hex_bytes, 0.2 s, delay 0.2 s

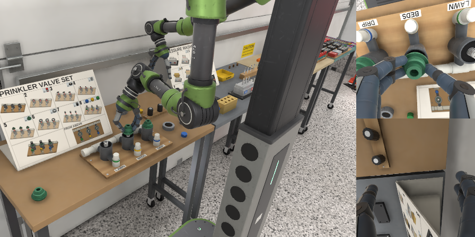R -32 621 1550, 0 100 0, -73 0 68, 126, tips 0 -75 146, 12 74 147, -12 74 147. L -136 680 1052, 4 100 2, -84 4 -54, 28, tips 0 23 145, 12 -22 146, -12 -23 146. Camera 792, 5 50 86, 99 -11 0

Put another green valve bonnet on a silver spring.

8008008008008008000008008008008008008008008008007FE803813800800800E5E800800800800800800800800800
